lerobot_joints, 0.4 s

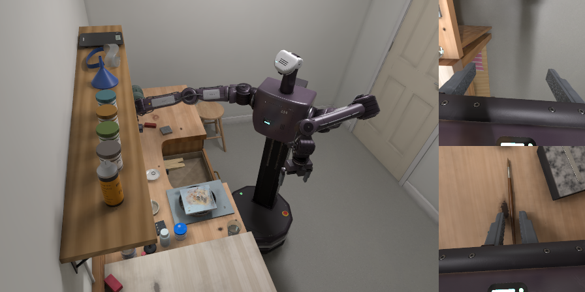R joints 80 65 -133 16 -27 73 -132, 458 -727 23, 41 29 -86, 64 -77 4, 22. L joints 152 33 -139 107 -69 44 -168, 460 212 256, 0 0 -100, -67 74 0, 110. Torso joints 755. Camera 1480 306 1277, -68 -32 -66, -47 88 7
{"right_j1.pos": 79.7, "right_j2.pos": 64.7, "right_j3.pos": -133.2, "right_j4.pos": 16.5, "right_j5.pos": -26.6, "right_j6.pos": 73.1, "right_j7.pos": -131.8, "right_grip.pos": 20, "left_j1.pos": 152.4, "left_j2.pos": 33.3, "left_j3.pos": -138.9, "left_j4.pos": 107.4, "left_j5.pos": -69.3, "left_j6.pos": 44.2, "left_j7.pos": -167.8, "left_grip.pos": 100, "t1.pos": 755.0}

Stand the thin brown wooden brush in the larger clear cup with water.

{"right_j1.pos": 77.4, "right_j2.pos": 64.3, "right_j3.pos": -131.5, "right_j4.pos": 15.9, "right_j5.pos": -24.3, "right_j6.pos": 72.6, "right_j7.pos": -129.9, "right_grip.pos": 20, "left_j1.pos": 152.4, "left_j2.pos": 33.3, "left_j3.pos": -138.8, "left_j4.pos": 107.4, "left_j5.pos": -69.3, "left_j6.pos": 44.2, "left_j7.pos": -167.8, "left_grip.pos": 100, "t1.pos": 755.0}
